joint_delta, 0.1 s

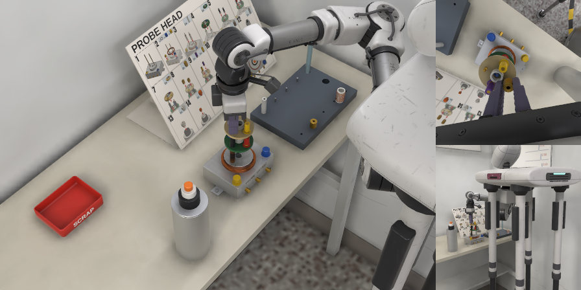R joints 54 94 -74 128 -77 100 -154, 598 65 188, 0 0 -100, -77 64 0, 17. Torso joints 687. Base. Camera -97 766 1258, 48 -45 -76, -70 -72 -1

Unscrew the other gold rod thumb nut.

R499494504499498507435515 B500500500
